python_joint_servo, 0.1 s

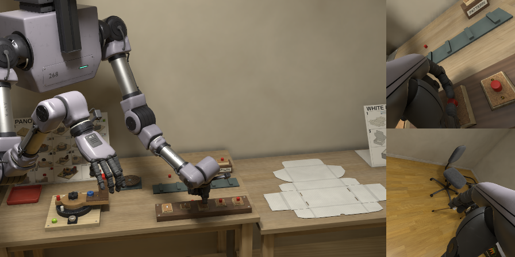R joints 19 17 123 -164 104 -171, 488 -203 1243, 0 0 -100, 100 0 0, 96, tips 15 -12 123, 26 105 124, 5 106 125, -16 106 122, -40 102 103. L joints 20 -2 46 -20 -99 153, 387 324 884, 0 0 -100, 86 -52 0, 2, tips 15 -34 108, 22 -56 109, 5 -45 65, -12 -42 57, -28 -39 52. Torso joints 783. Base. Camera 1451 -933 1879, -61 69 -38, 76 65 -2
right.servo_j([0.333, 0.289, 2.151, -2.859, 1.813, -2.979])
right.gripper.move(0.096)
right.move_thumb(0.015, -0.012, 0.123)
right.move_index(0.026, 0.105, 0.124)
right.move_middle(0.005, 0.106, 0.125)
right.move_ring(-0.016, 0.106, 0.122)
right.move_little(-0.040, 0.102, 0.103)
left.servo_j([0.357, -0.043, 0.801, -0.344, -1.730, 2.668])
left.gripper.move(0.002)
left.move_thumb(0.015, -0.034, 0.108)
left.move_index(0.022, -0.056, 0.109)
left.move_middle(0.005, -0.045, 0.065)
left.move_ring(-0.012, -0.042, 0.057)
left.move_little(-0.028, -0.039, 0.052)
torso.move(0.783)
base.move(0.000, 0.000, 0.000)

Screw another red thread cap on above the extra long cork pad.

left.servo_j([0.364, -0.043, 0.782, -0.344, -1.719, 2.672])
left.gripper.move(0.000)
left.move_thumb(0.016, -0.036, 0.107)
left.move_index(0.022, -0.054, 0.108)
left.move_middle(0.005, -0.044, 0.066)
left.move_ring(-0.012, -0.042, 0.059)
left.move_little(-0.028, -0.039, 0.053)
